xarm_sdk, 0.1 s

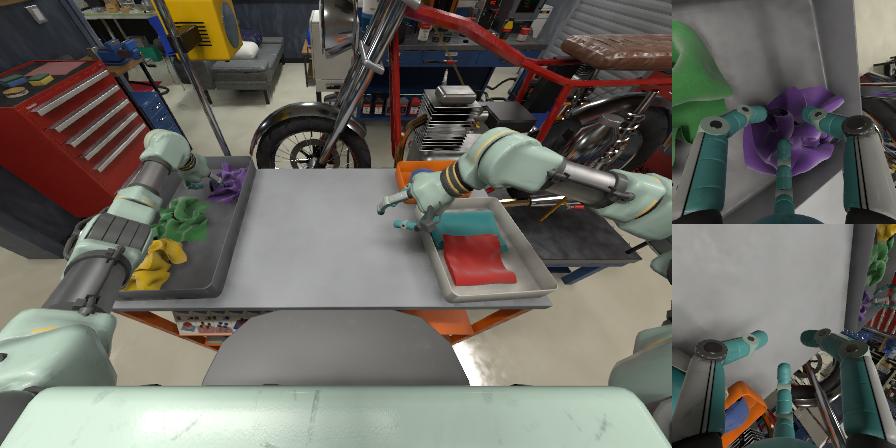R 455 -135 1080, 24 52 -82, 69 50 52, 44, tips 0 -30 146, 26 15 146, -26 15 146. L 717 459 953, 48 14 -87, 84 23 50, 46, tips 0 31 147, 27 -16 147, -27 -15 147. Base. Head 0 52. Camera 102 0 1488, 61 0 -79, 0 -100 0
right.set_servo_cartesian([454.7, -135.3, 1079.7, 147.6, -14.1, 134.5])
right.set_gripper_position(264)
right.move_thumb(0.0, -29.9, 146.5)
right.move_index(26.2, 14.9, 146.4)
right.move_middle(-26.0, 15.3, 146.4)
left.set_servo_cartesian([717.4, 458.9, 952.8, 150.2, -0.1, 105.7])
left.set_gripper_position(275)
left.move_thumb(0.0, 31.4, 146.6)
left.move_index(26.6, -15.6, 146.9)
left.move_middle(-26.7, -15.4, 146.9)
base.move(0.0, 0.0, 0.0)
head.move(0.0, 52.0)

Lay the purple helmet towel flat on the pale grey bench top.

right.set_servo_cartesian([454.9, -135.4, 1079.6, 147.6, -14.1, 134.5])
right.set_gripper_position(263)
right.move_thumb(0.0, -30.0, 146.4)
right.move_index(26.4, 14.9, 146.3)
right.move_middle(-26.1, 15.4, 146.3)
left.set_servo_cartesian([722.3, 459.5, 942.0, 150.3, 0.0, 105.7])
left.set_gripper_position(278)
left.move_thumb(0.0, 30.6, 147.3)
left.move_index(26.9, -15.8, 147.0)
left.move_middle(-26.9, -15.7, 147.0)
head.move(-0.1, 52.0)
